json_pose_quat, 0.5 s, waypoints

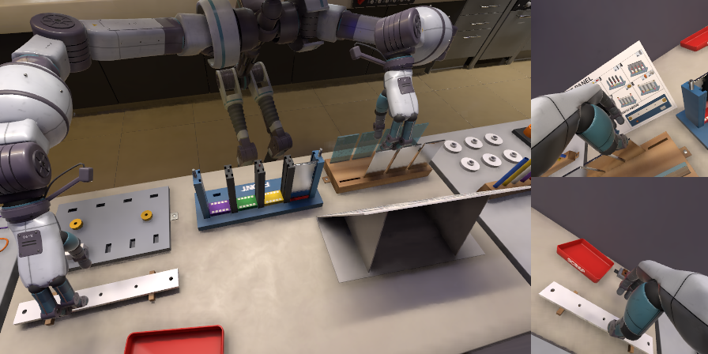R 821 -722 102, 3 0 -100, 98 -18 3, 59, tips 22 19 153, 30 98 155, 5 98 154. L 782 52 187, 5 -1 -100, -98 17 -5, 23, tips 21 -36 154, 29 -80 155, 6 -80 155. Camera 1136 -459 669, -57 27 -78, 40 91 2
{"right": {"position": [0.821, -0.722, 0.102], "rotation": [0.010, 0.768, 0.640, 0.011], "gripper": 0.059, "thumb": [0.022, 0.019, 0.153], "index": [0.030, 0.098, 0.155], "middle": [0.005, 0.098, 0.154]}, "left": {"position": [0.782, 0.052, 0.187], "rotation": [0.015, -0.642, 0.766, -0.019], "gripper": 0.023, "thumb": [0.021, -0.036, 0.154], "index": [0.029, -0.080, 0.155], "middle": [0.006, -0.080, 0.155]}}

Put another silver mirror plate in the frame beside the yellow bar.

{"right": {"position": [0.820, -0.722, 0.101], "rotation": [0.011, 0.765, 0.644, 0.010], "thumb": [0.022, 0.018, 0.153]}, "left": {"position": [0.782, 0.086, 0.142], "rotation": [0.014, -0.644, 0.765, -0.019], "index": [0.030, -0.080, 0.155]}}
